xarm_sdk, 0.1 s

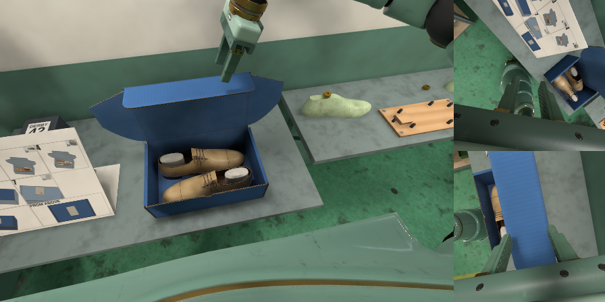R 510 -91 373, 0 35 -94, 100 0 0, 57. L 261 462 469, 20 -15 -97, 59 -77 24, 30. Base. Head -12 57. Camera 92 -14 676, 53 -11 -84, -20 -98 0
right.set_servo_cartesian([510.2, -91.0, 373.2, 179.8, -20.2, 89.8])
right.set_gripper_position(437)
left.set_servo_cartesian([261.1, 461.9, 469.0, 166.1, -4.1, 38.4])
left.set_gripper_position(233)
base.move(0.0, 0.0, 0.0)
head.move(-11.6, 57.3)

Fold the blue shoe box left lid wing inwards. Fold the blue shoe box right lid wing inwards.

right.set_servo_cartesian([510.3, -91.1, 372.8, 179.8, -20.2, 89.8])
left.set_servo_cartesian([294.7, 463.2, 449.1, 158.0, 3.6, 46.0])
head.move(-11.7, 57.2)
